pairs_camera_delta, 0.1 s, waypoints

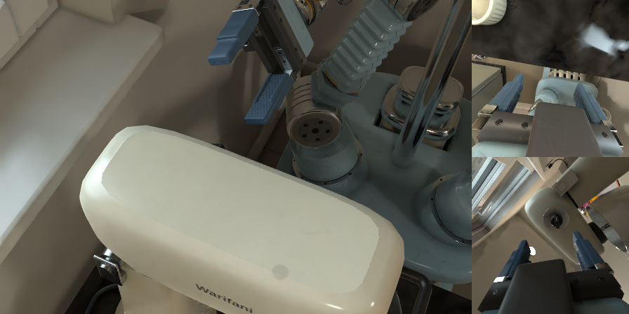R 7 -79 706, -42 75 -52, 45 66 60, 80. L 379 169 823, -2 57 82, -91 -36 23, 94. Camera 1605, 2 -57 -82

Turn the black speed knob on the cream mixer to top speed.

R: position x=+4 y=-8 z=-1 rotation rx=+0.0 ry=+0.3 rz=+0.0 grip=+7 | L: position x=+0 y=+0 z=+0 rotation rx=-0.1 ry=+0.0 rz=+0.0
